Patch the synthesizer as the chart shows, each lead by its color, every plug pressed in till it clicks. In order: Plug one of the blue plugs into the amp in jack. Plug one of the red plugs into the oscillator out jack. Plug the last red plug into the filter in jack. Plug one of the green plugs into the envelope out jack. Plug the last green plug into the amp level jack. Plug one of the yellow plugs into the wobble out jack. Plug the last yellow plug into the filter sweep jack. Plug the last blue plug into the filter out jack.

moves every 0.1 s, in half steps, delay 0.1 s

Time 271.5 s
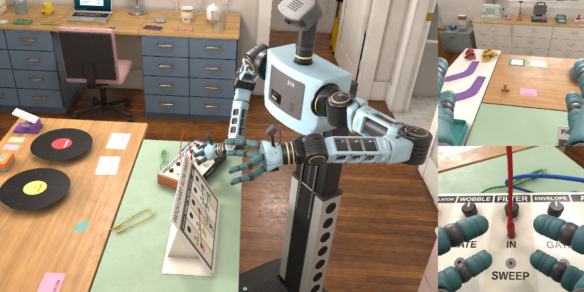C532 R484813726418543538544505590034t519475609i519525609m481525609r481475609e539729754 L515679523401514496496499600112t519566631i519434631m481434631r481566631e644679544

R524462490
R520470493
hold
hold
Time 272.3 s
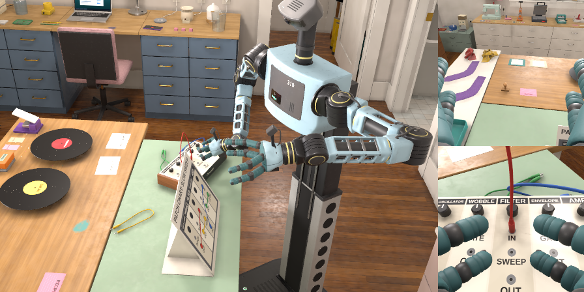C532 R488807724418543538544505590034t519475609i519525609m481525609r481475609e539726756 L515679523401514496496499600112t519566631i519434631m481434631r481566631e644679544

R502496505504494497500t500505500i500494500m500495500r500506500
R502490508506488497500i500490500r500510500
R502484513511478492500t500505500i500495500m500495500r500505500
R498482515513470489500t500505500i500495500m500495500r500505500
R497482517515466485500t500505500i500497500m500495500r500503500
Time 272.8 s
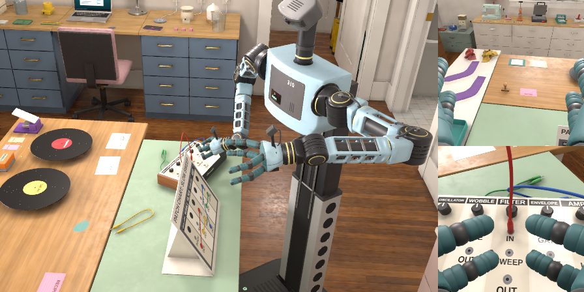C532 R488805724416543534537501593021t519481609i519518609m481520609r481482609e537722758 L515679523401514496496499600112t519566631i519434631m481434631r481566631e644679544

R499482518518464485500t500501499i500497498m500498499r500503498
R500482516519462483500t500504497i500492495m500493496r500508495
R503482515519462483500t500502500i500497499m500498499r500503499
R505482516519462483500t500504498i500495497m500494497r500505497
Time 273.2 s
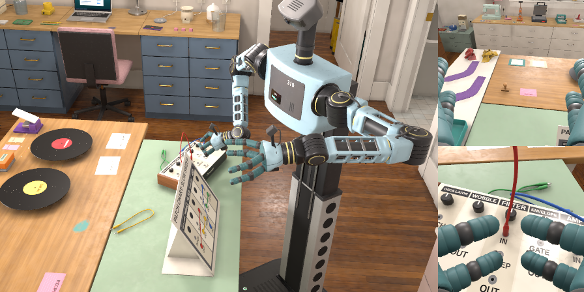C532 R488802727415548521519489598011t519485607i519513607m481514607r481488607e531713763 L515679523401514496496499600112t519566631i519434631m481434631r481566631e644679544

R505482516519464483500t500499502i500503503m500501503r500497503
R504480518518464480500m500502502
R503482520518466480500
R501480523519466478500i500502501r500498501
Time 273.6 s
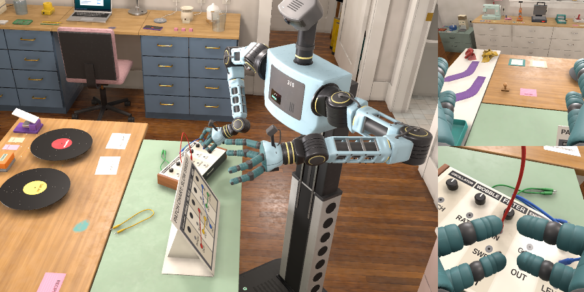C532 R488800729417554510498479598012t519485609i519514609m481514608r481486609e524703764 L515679523401514496496499600112t519566631i519434631m481434631r481566631e644679544

R500480525521466479500
R495478529520468477500
R492478530521468475500
R487476536520472472500
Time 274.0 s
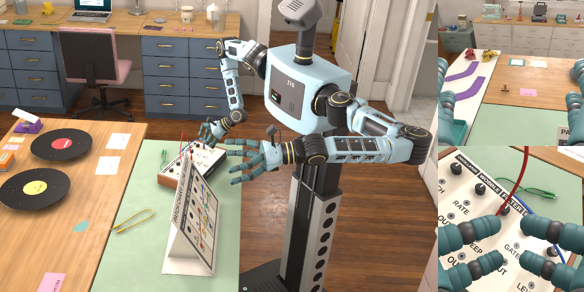C532 R488797733424564501476470592014t519485609i519515609m481515609r481485609e514692763 L515679523401514496496499600112t519566631i519434631m481434631r481566631e644679544

R483476539521472470500
R479476546518476467500
R475476550517482466500
R467474555512490461500
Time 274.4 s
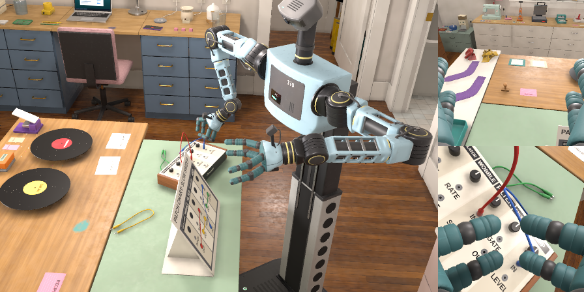C532 R486794738433575498460466585014t519485609i519515609m481515609r481485609e503678756 L515679523401514496496499600112t519566631i519434631m481434631r481566631e644679544

R460474556506496460500
R451476555500504459500
R441480552493510459500
R432488552489510462500
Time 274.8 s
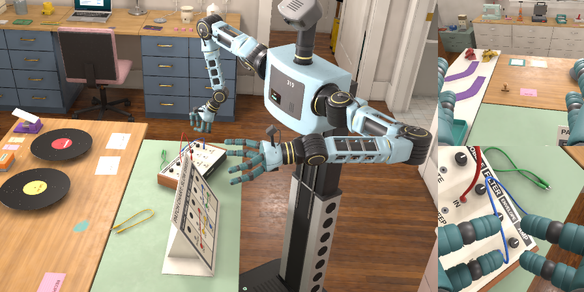C532 R479791747452588498451475584014t519485609i519515609m481515609r481485609e498665747 L515679523401514496496499600112t519566631i519434631m481434631r481566631e644679544

R427494553489506462500
R427500553492496466500
R431504551495484468500e579540580
R441508536497472473500
